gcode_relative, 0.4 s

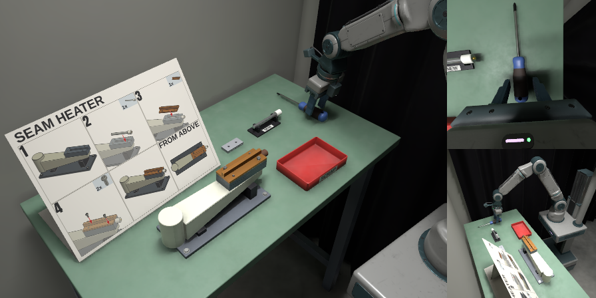R 598 -84 32, 17 2 -98, 10 -100 0, 48. Camera -62 712 730, 62 -43 -66, -57 -82 -1

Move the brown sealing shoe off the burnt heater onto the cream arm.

G91 G1 X-9.6 Y32.4 Z45.8 A0.7 B1.0 C-7.9 S33.6
